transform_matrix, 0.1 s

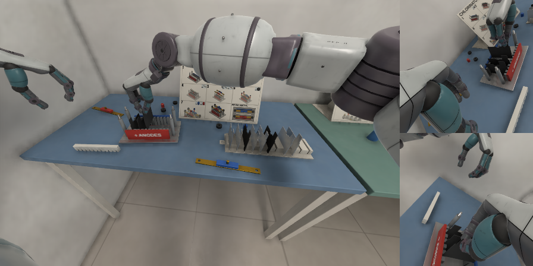R 601 410 149, 2 15 -99, -13 98 15, 0, tips 21 51 152, 25 65 154, 9 56 78. L 470 661 206, 0 0 -100, -97 26 0, 50, tips 22 -23 153, 30 -93 154, 6 -93 154. Camera 256 31 420, 71 28 -65, 37 -93 0
right matrix: -0.992 -0.127 0.018 0.601 -0.123 0.981 0.153 0.410 -0.037 0.149 -0.988 0.149; gripper: 0.000; thumb: 0.021 0.051 0.152; index: 0.025 0.065 0.154; middle: 0.009 0.056 0.078
left matrix: -0.261 -0.965 0.002 0.470 -0.965 0.261 -0.002 0.661 0.001 -0.002 -1.000 0.206; gripper: 0.050; thumb: 0.022 -0.023 0.153; index: 0.030 -0.093 0.154; middle: 0.006 -0.093 0.154

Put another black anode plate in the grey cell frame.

right matrix: -0.992 -0.127 0.020 0.601 -0.123 0.981 0.153 0.410 -0.039 0.149 -0.988 0.144; thumb: 0.031 0.081 0.138; index: 0.031 0.037 0.140
left matrix: -0.261 -0.965 0.002 0.470 -0.965 0.261 -0.001 0.661 0.001 -0.002 -1.000 0.206; thumb: 0.022 -0.022 0.153; index: 0.030 -0.092 0.155
